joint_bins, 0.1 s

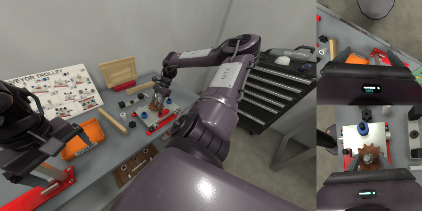R joints 27 116 -50 96 -55 49 -156, 340 -523 88, 20 46 -87, 92 -40 0, 58. L joints 136 4 -101 100 -73 43 -172, 371 -62 222, 0 0 -100, 0 100 0, 110. Torso joints 670. Camera 92 -77 537, 34 -65 -68, -89 -46 0

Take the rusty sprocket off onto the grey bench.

128 127 128 128 128 128 128 134 128 128 128 128 128 128 128 255 128
